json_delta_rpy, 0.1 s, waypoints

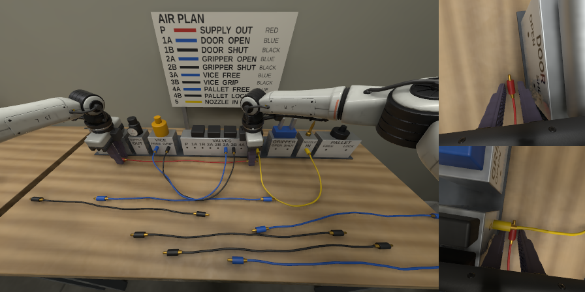R 570 -131 15, 5 -12 -99, -100 2 -5, 25. L 579 403 17, 11 11 -99, 99 -2 11, 25. Base. Head 0 41. Camera 154 0 454, 75 0 -66, 0 -100 0

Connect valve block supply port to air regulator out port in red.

{"right": {"position": {"x": 0.0, "y": 0.1, "z": 0.5}, "rotation": {"roll": 0.2, "pitch": 0.0, "yaw": 0.7}, "grip": 0.00}, "left": {"position": {"x": 0.1, "y": -0.1, "z": 0.6}, "rotation": {"roll": 0.0, "pitch": 0.0, "yaw": -0.6}, "grip": 0.00}, "base": {"forward": -0.1, "left": 0.0, "turn_left": 0.0}, "head": {"pan": -0.5, "tilt": 0.4}}
